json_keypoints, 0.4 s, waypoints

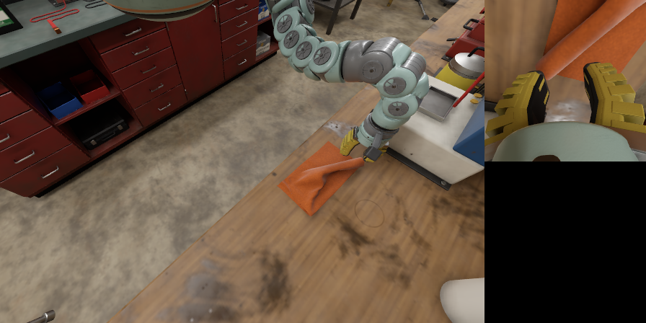R 510 -312 65, 0 0 -100, -95 32 0, 38. Camera 202 -629 522, -1 52 -85, 100 2 0
{"arm": {"points": [509.8, -312.3, 185.0, 537.3, -321.0, 64.9, 482.2, -302.6, 65.1]}}

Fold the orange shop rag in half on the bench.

{"arm": {"points": [517.8, -314.2, 184.6, 539.7, -331.8, 64.6, 495.6, -296.3, 64.7]}}
